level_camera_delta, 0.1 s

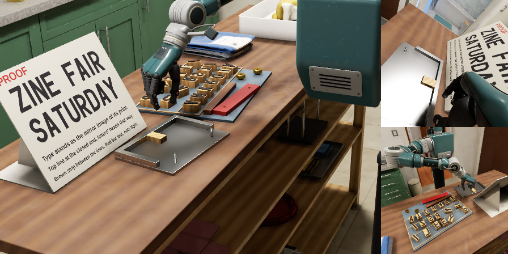R -91 587 1445, 0 100 0, -73 0 -69, 22, tips 15 21 124, 15 72 125, 7 44 74, -10 40 66, -21 39 60. Base. Camera 664, -2 41 91, 100 5 0

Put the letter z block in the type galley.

R516499552500518500503t500498500i500502500m500500500r500500500l500500500 B500500500
